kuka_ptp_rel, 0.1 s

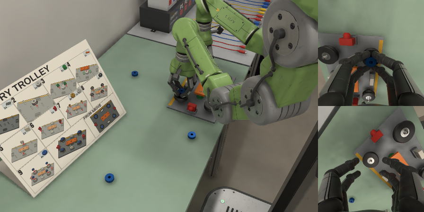R joints 16 -29 58 79 128 137 -27, 401 -289 81, 0 0 -100, -76 65 0, 53, tips 19 -34 146, 18 34 146, -18 34 147, -18 -35 147. L joints -44 8 24 73 131 133 -3, 402 -114 55, 0 0 -100, 100 3 0, 2, tips 18 9 146, 18 -10 147, -18 -8 147, -18 9 147. Torso joints 816. Base. Camera 117 682 785, 31 -65 -69, -90 -43 0

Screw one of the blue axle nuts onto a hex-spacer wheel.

R: PTP_REL {A1 -1.54, A2 2.99, A3 -1.28, A4 -1.95, A5 0.28, A6 -0.41, A7 1.83}
R: GRIP(50.6)
R: SET_thumb({thumb_x 0.0, thumb_y 1.8, thumb_z 0.0})
R: SET_index({index_x 0.0, index_y -2.4, index_z -0.1})
R: SET_middle({middle_x 0.0, middle_y -2.6, middle_z 0.5})
R: SET_ring({ring_x 0.0, ring_y 3.2, ring_z 0.1})
L: PTP_REL {A1 0.11, A2 0.08, A3 0.09, A4 -0.07, A5 -0.13, A6 0.20, A7 -0.25}
L: GRIP(9.8)
L: SET_thumb({thumb_x 0.0, thumb_y 4.1, thumb_z 0.0})
L: SET_index({index_x 0.0, index_y -4.1, index_z 0.1})
L: SET_middle({middle_x 0.0, middle_y -5.0, middle_z 0.0})
L: SET_ring({ring_x 0.0, ring_y 5.0, ring_z 0.0})
